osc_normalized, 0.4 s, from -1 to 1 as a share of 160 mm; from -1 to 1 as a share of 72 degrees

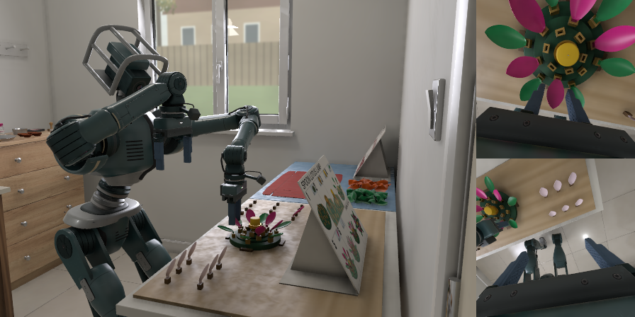R 377 -178 295, 0 0 -100, 0 -100 0, 110. L 431 58 74, -1 -1 -100, 17 -98 1, 41. Base. Camera 1065 -1068 496, -48 86 -17, 88 48 0

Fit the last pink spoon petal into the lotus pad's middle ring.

[0.000, 0.000, 0.000, 0.000, 0.000, 0.000, -1.00, 0.009, 0.023, 0.126, 0.000, -0.001, -0.027, 0.25, 0.000, 0.000, 0.000]
